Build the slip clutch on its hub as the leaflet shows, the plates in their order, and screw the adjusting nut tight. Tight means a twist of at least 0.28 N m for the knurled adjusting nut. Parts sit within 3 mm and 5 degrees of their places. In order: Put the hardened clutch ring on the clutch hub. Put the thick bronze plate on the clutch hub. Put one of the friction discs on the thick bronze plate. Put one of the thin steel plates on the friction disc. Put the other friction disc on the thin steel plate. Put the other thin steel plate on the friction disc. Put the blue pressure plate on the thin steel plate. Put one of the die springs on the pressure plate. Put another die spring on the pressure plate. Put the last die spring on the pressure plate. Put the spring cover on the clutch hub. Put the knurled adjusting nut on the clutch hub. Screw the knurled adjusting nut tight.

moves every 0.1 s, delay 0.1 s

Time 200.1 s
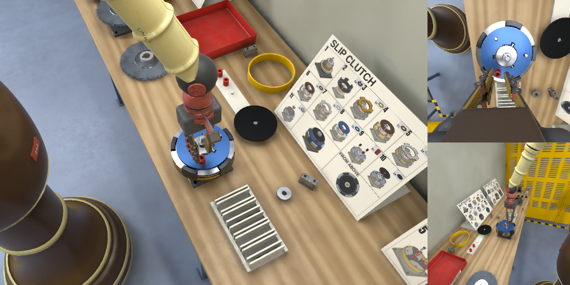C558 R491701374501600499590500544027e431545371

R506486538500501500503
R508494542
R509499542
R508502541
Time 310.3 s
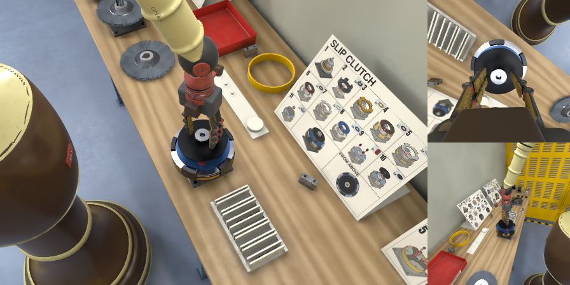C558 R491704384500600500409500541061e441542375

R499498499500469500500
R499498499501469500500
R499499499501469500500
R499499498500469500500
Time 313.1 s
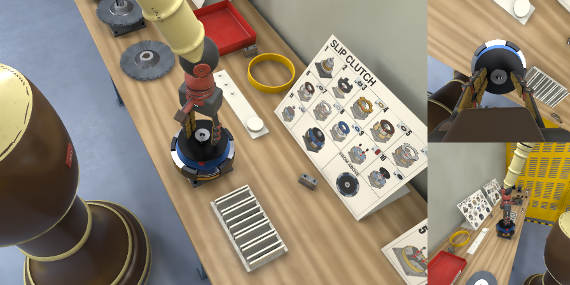C558 R491704384499600499588501453061e441543375

hold
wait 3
R499498499500500499460
R499498499500500499460
R499498499500500500460
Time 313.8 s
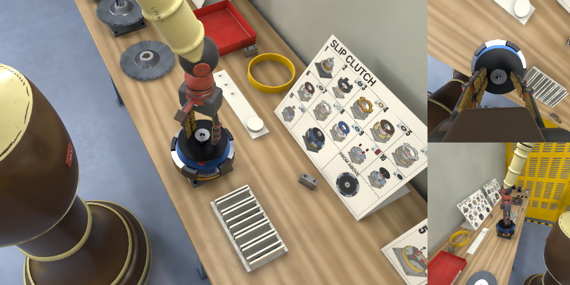C558 R491703384499600499588500453061e440542375

hold
R500499499500500500460
R499499499500500500460
R499499499500500500490
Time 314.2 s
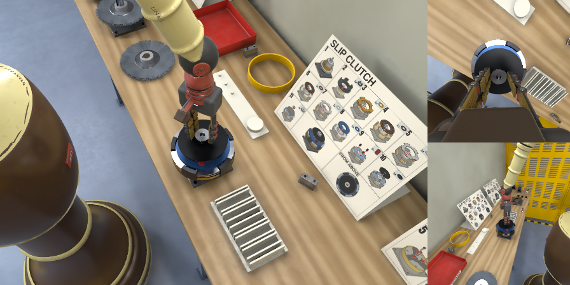C558 R491703384499600499588500453041e441542375

R499499499501500500490
R499499499501500500490
hold
hold
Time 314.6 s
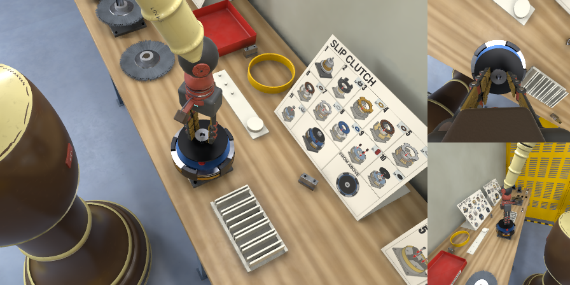C558 R491703384499600500588500453040e441542375

hold
hold
R499498499
hold
hold
R499498499500500500500
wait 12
R499498499500504500500
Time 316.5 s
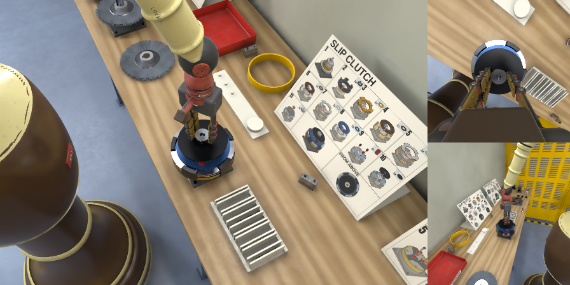C558 R491703384499600499588500453040e440542375

R499498499500510500500
R499498499500514500500
R499498499500516500500
R499498499500516500500
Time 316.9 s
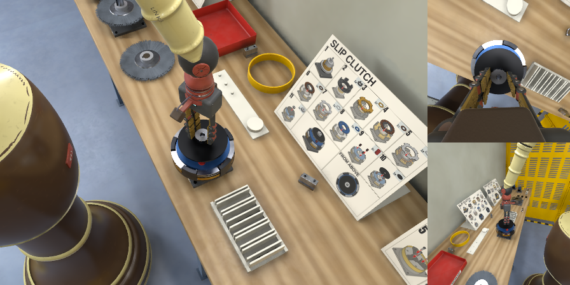C558 R491703384499600500578500437040e440542375

R499498499500515500500
R499498499500515500500
R499498499500516500500
R499498499500516500500
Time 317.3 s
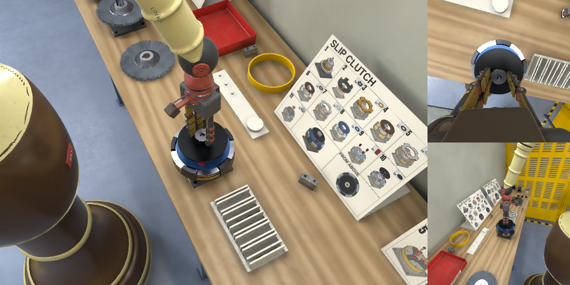C558 R491703384499600500564500423040e440542375

R499498499500515500500
R499498499500515500500
R499498499500516500500
R499498499500516500500
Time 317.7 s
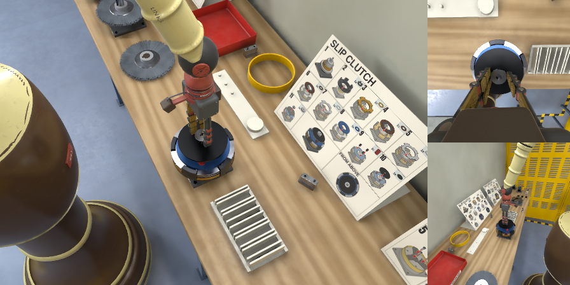C558 R491703384499600500544500410040e440542375

R499498499500515500500
R499498499500515500500
R499498499500516500500
R499498499500516500500
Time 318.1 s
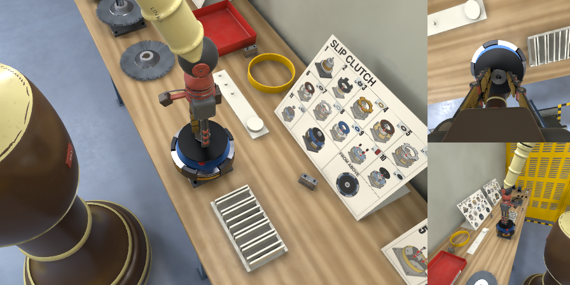C558 R491703384499600500522500402040e440542375

R499498499500515500500
R499498499500512500500
hold
hold
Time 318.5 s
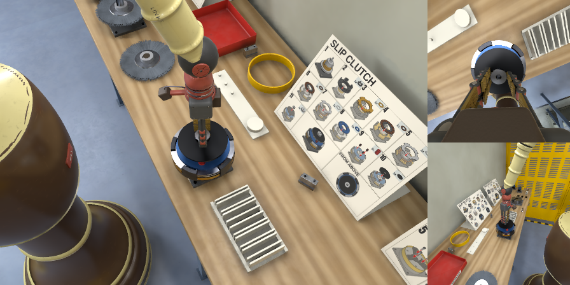C558 R491703384499600500503500400040e440542375

hold
R499498499500508500500
R499498499500522500500
R499498499500533500500
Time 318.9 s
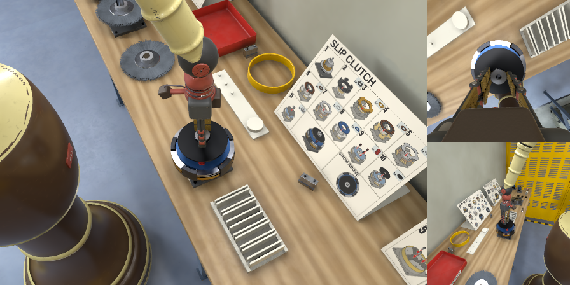C558 R491703384499600500494500400040e440542375

R499498499500536500500
R499498499500536500500
R499498499500536500500
R499498499500536500500
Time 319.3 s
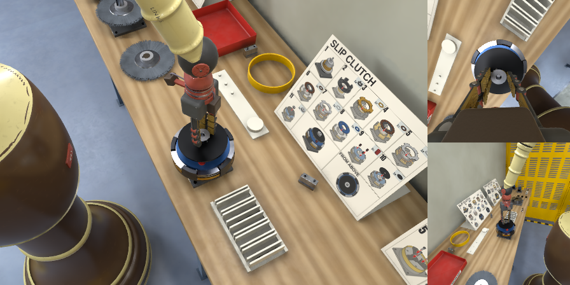C558 R491704384500600501438500421040e440542375

R499498499500536500500
R499498499500537500500
R499498499500537500500
R499498499500536501500
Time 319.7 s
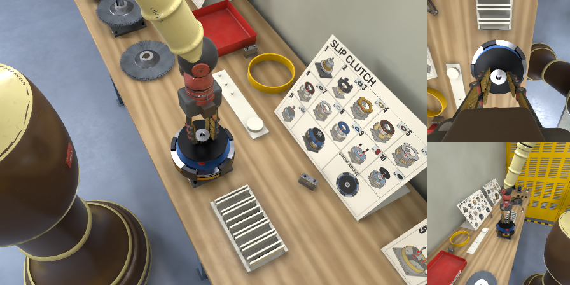C558 R491704384500600501406500465040e440542375

R499498499500536501500
R499498499500536500500
R499498499500536500500
R499498499500537501500
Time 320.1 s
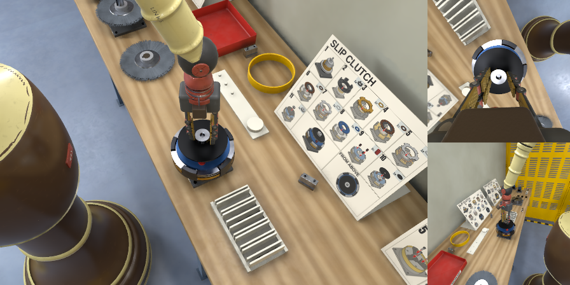C558 R491704384501600501401500511040e440542375

R499498499500537500500
R499498499500536500500
R499498499500536500500
R499498499500528500500
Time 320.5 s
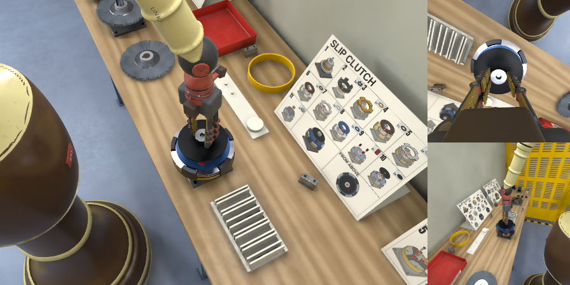C558 R491704384501600501421500561040e441542375

R499498499500514500500
hold
hold
R499498499500500500521
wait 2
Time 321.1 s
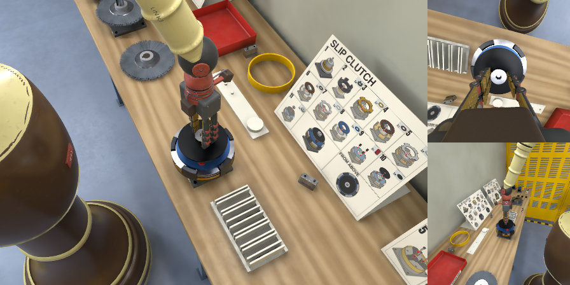C558 R491704384501600500434500575040e441542375

hold
hold
hold
hold
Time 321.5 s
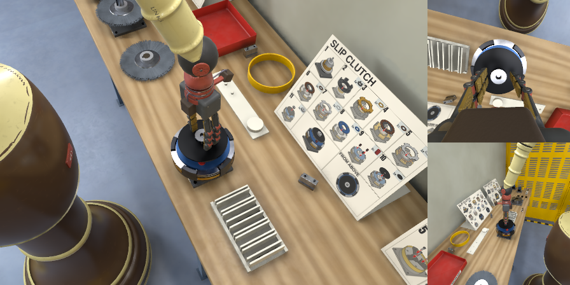C558 R491703384501600500434500575061e440542375

hold
hold
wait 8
R499499499500493500500
R499499499500481500500
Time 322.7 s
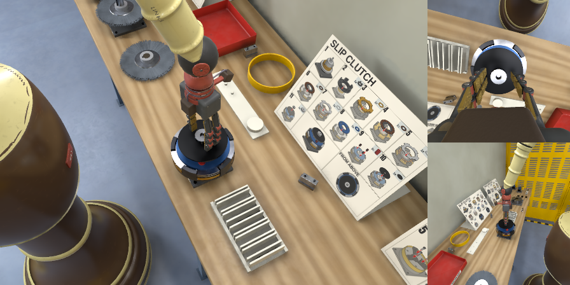C558 R491704384501600500433500574061e441542375

R499498499500472500500
R499498499500469500500
R499498499501469500500
R499499498501469500500
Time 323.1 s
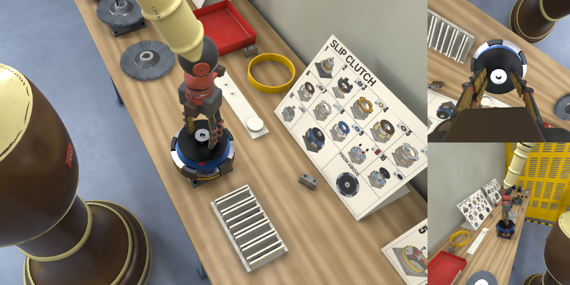C558 R491704384501600500409500541061e441542375

R499498498500469500500
R499498499500469500500
R500498500500469500500
R499499499500469500500
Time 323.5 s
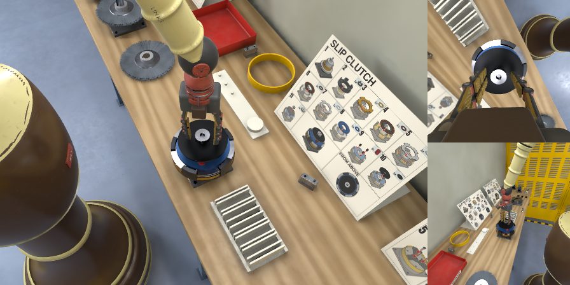C558 R491704384500600501400500496061e441542375

R499499499500469500500
R499498498500470500500
R499498499501470500500
R499498499501469500500
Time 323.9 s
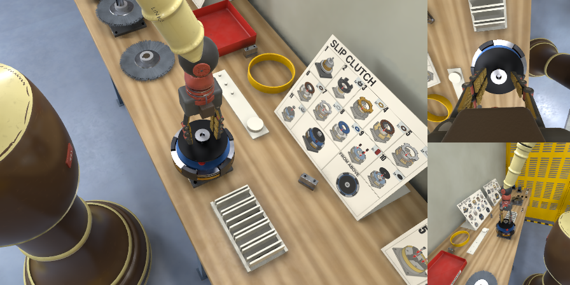C558 R491704384500600501410500457061e441543375

R499499499500469500500
R499499499500469500500
R499498499500469500500
R499498498500469500500
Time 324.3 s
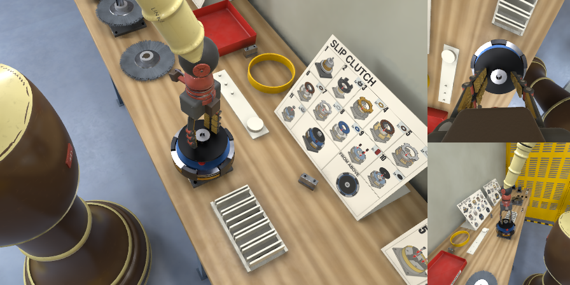C558 R491704384499600501443500418061e441543375

R499498498500469500500
R499499499500469500500
R499498499500469500500
R499498499501469500500
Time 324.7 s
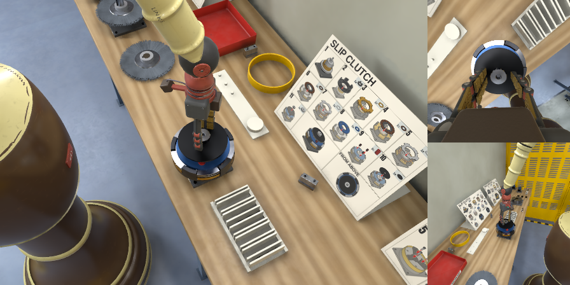C558 R491704384498600500487500401061e441543375

R499498499501470500500
R499499499500470499500
R500499499500469499500
R499498499500469500500
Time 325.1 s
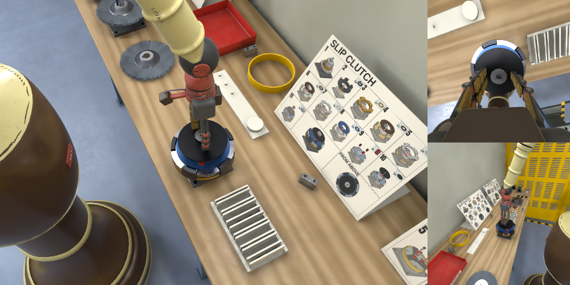C558 R491704384499600500526501404061e441543375

R499498499500469500500
R499498499500476500500
R500499499500488500500
hold
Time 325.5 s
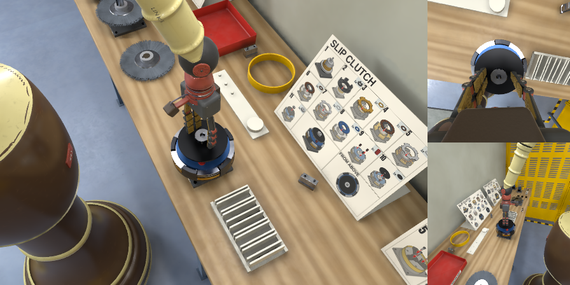C558 R491704384499600499566501425061e441543375

hold
hold
R498498499
hold
hold
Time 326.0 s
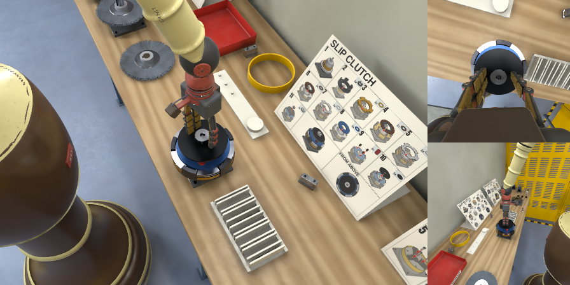C558 R491704384499600499566500425061e441543375

hold
R499498499500500500460
R499498498500500500460
R499498499500500500460
hold
R499499499500500500460
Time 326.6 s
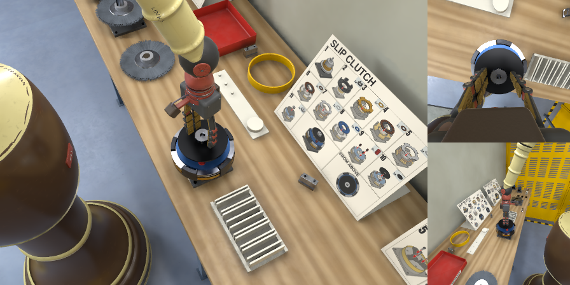C558 R491704384499600499566500425050e441543375

R499499499500500500460
R499498499500500500460
R499498499501500500490
R499498499501500500490
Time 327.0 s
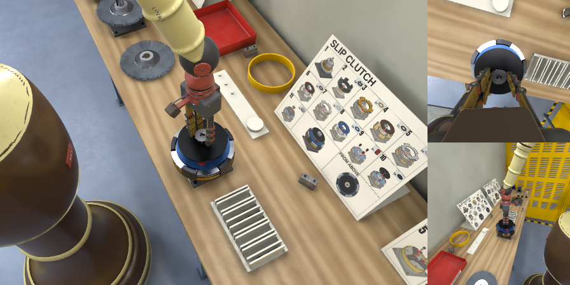C558 R491704384498600499566500425041e441543375

R499498499500500500490
hold
hold
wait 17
R499499499500509499500
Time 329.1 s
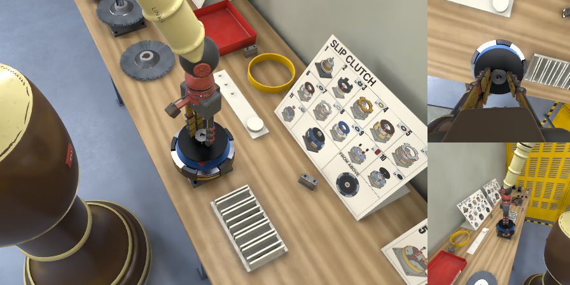C558 R491704384498600499566501425040e441543375

R499499499500525499500
R499499499500536500500
R499498499500540500500
R499498499500540500500
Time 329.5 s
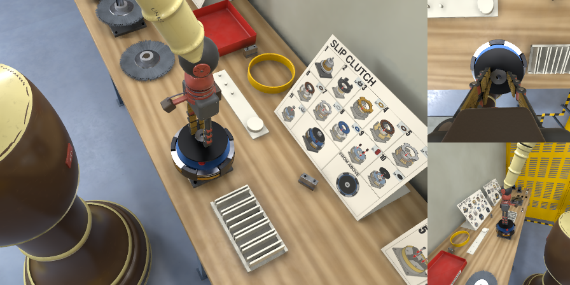C558 R491704384499600500540501408040e441543375

R499498499500540500500
R499498499500540500500
R499498499500540500500
R499498499500540500500
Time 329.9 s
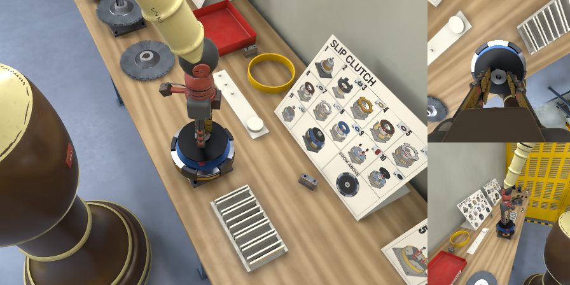C558 R491704384499600501481501402040e441543375

R499498499500540500500
R499498499500540500500
R499498499500540500500
R499498499500540500500
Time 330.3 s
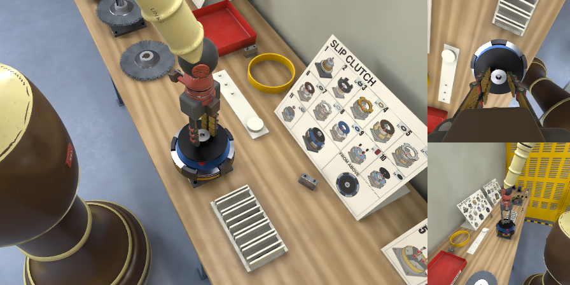C558 R491704384499600501429501429040e441542375

R499498499500540500500
R499498499500540500500
R499498499500540500500
R499498499500540500500
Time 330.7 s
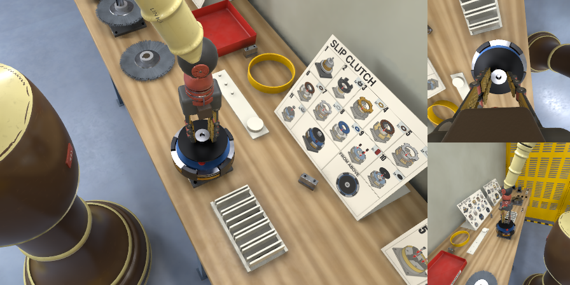C558 R491704384500600501402501482040e441542375

R499498499500540500500
R499498499500540500500
R499498499500540500500
R499498499500540500500
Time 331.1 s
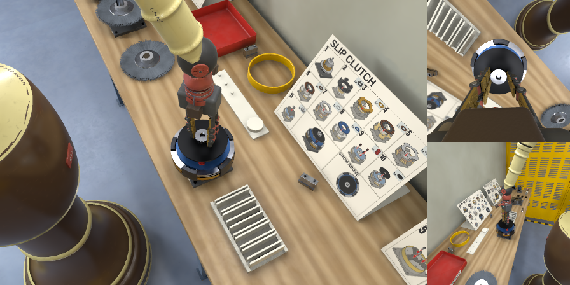C558 R491704384501600501412501547040e441542375

R499498499500531500500
R499498499500516500500
hold
hold
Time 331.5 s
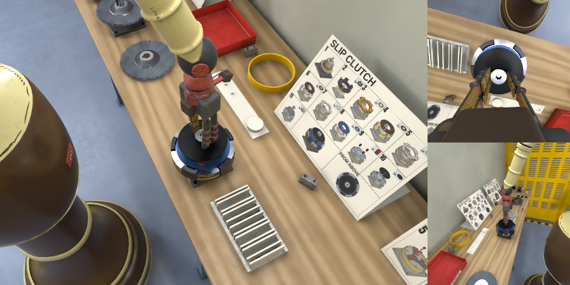C558 R491704384501600500434501575040e441542375

R499498499500500500521
hold
hold
hold
hold
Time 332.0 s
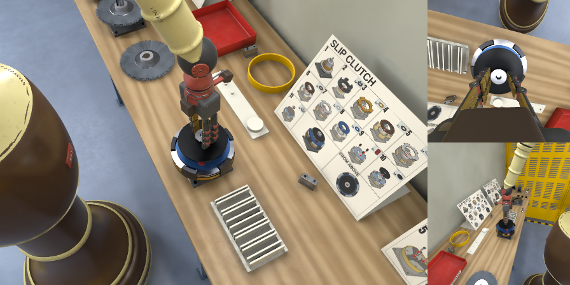C558 R491704384501600500434501575045e441542375

hold
hold
hold
hold
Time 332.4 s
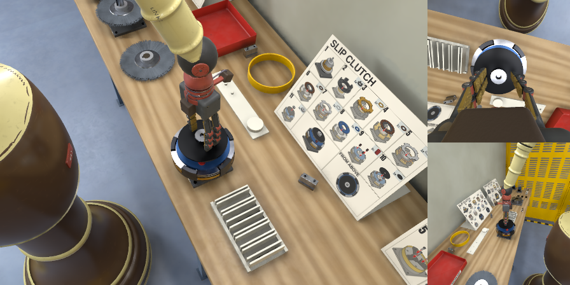C558 R491704384501600500434501575061e441542375

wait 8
R499499499500493500500
R499499499500481500500
R499498499500472500500
R499498499500469500500
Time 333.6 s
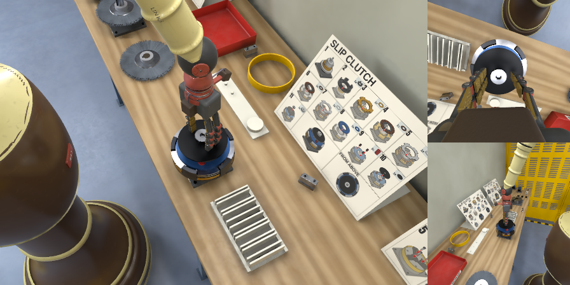C558 R491704384501600500422501562061e441543375

R499498499501469500500
R499499498501469500500
R500498498500469500500
R499498499500469500500
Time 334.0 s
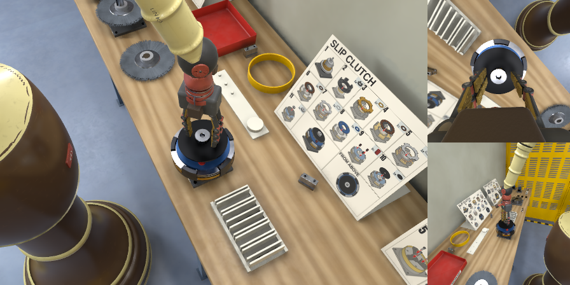C558 R491704384501600501402500520061e441543375

R499498500500469500500
R499499499500469500500
R499499499500469500500
R499498499500469500500
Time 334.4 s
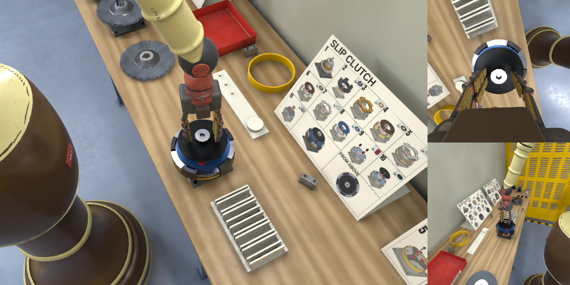C558 R491704384500600501404500474061e441543375

R499498499501469500500
R500498498501470500500
R499499498500470500500
R499499499500469500500
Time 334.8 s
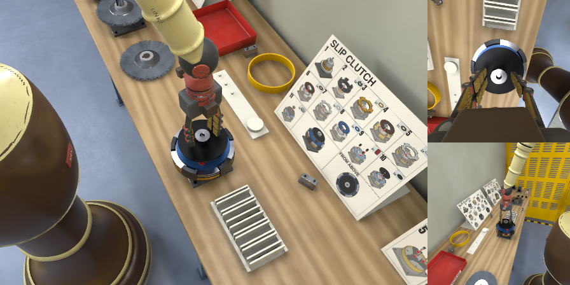C558 R491704384499600502422501438061e441543375

R499498499500469500500
R500498499500469500500
R499498499500469500500
R499499499500469500500
